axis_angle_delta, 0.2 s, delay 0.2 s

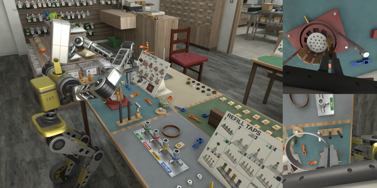R 318 -377 299, 0 0 -100, -100 4 0, 3. L 433 -51 117, 0 0 -100, 72 69 0, 8. Base. Camera -343 -1265 817, 57 67 -48, 76 -65 0

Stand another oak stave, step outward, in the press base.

right position: 0.0 0.0 0.0; rotation: -0.17 -0.98 0.05 0.1; gripper: 0.0
left position: 0.0 -0.1 -0.2; rotation: 0.80 0.32 -0.51 0.1; gripper: 0.0
